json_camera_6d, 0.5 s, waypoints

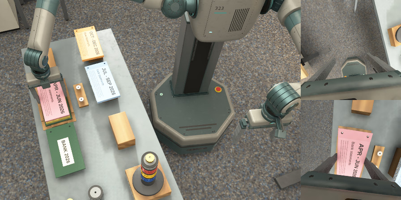R -436 -15 1344, -4 55 84, 94 -27 22, 105. L 367 133 1074, -4 54 84, -99 9 -10, 128. Base. Camera 1986, 4 -54 -84
{"right": {"position": [-0.436, -0.015, 1.344], "rotation": [-0.349, -0.793, 0.500, 0.936, -0.270, 0.224], "gripper": 0.105}, "left": {"position": [0.367, 0.133, 1.074], "rotation": [0.124, 0.836, -0.534, -0.992, 0.085, -0.096], "gripper": 0.128}, "base": [0.000, 0.000, 0.000]}

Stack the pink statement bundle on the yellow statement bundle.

{"right": {"position": [-0.436, -0.016, 1.344], "rotation": [-0.349, -0.789, 0.506, 0.936, -0.269, 0.225], "gripper": 0.095}, "left": {"position": [0.365, 0.134, 1.074], "rotation": [0.124, 0.836, -0.535, -0.992, 0.086, -0.096], "gripper": 0.128}, "base": [0.000, 0.000, 0.000]}
